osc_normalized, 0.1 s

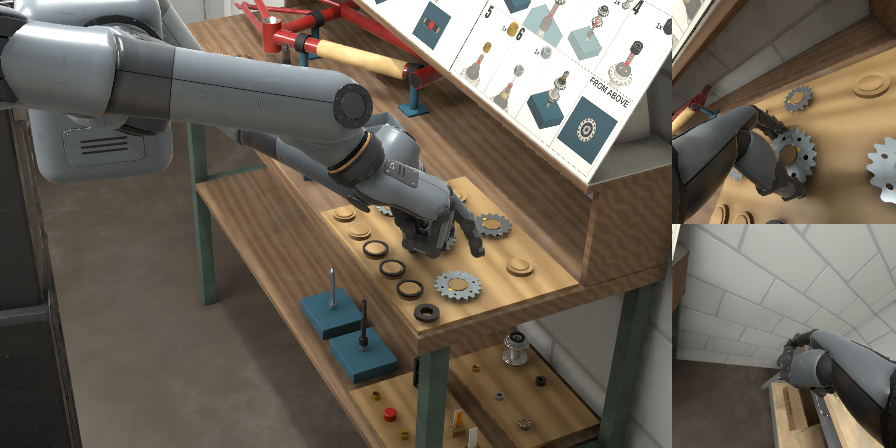R 378 -389 363, 9 -3 -100, 94 -34 9, 0, tips 35 77 95, 30 110 121, 6 40 65, -13 38 60. L 558 121 29, -2 -1 -100, -75 -66 3, 80, tips 17 -2 124, 28 -99 126, 6 -97 124, -13 -42 57. Base. Camera 53 -1368 1094, 19 81 -56, 97 -22 0

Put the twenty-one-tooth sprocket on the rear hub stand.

[0.000, 0.000, 0.000, 0.000, 0.000, 0.000, 1.00, 0.000, 0.000, 0.000, 0.000, 0.000, 0.000, 0.000, 0.000, 0.000, 0.000, 0.000, 0.000, 0.000, 0.000, -0.007, 0.001, -0.006, 0.000, -0.35, -0.001, 0.025, -0.002, -0.001, -0.006, -0.004, 0.000, -0.022, -0.005, 0.000, 0.000, 0.000, 0.000, 0.000, 0.000]
